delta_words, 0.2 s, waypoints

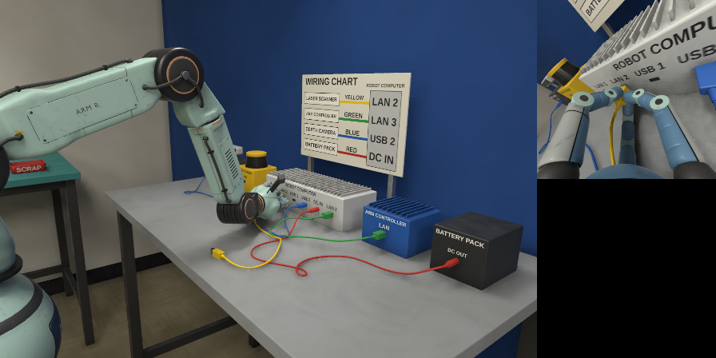R 30 341 1135, 43 16 89, 29 91 -31, 4, tips 0 -14 146, 2 2 143, -10 9 146. Base. Camera 381, 0 24 97, 100 0 0

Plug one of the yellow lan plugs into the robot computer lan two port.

R away 2 cw 1 close 3t500500499i506503501m501497497 B500500500
